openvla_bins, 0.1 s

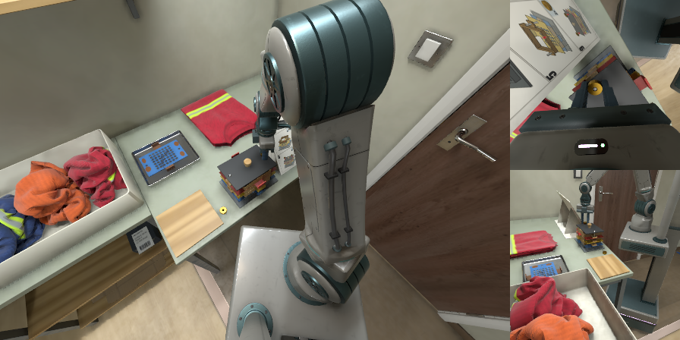R 36 -62 715, 0 54 84, 5 84 -54, 26. Base. Head 6 57. Camera 702, 0 -54 -84

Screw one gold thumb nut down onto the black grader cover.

128 128 128 128 148 158 51 128 128 128 128 128
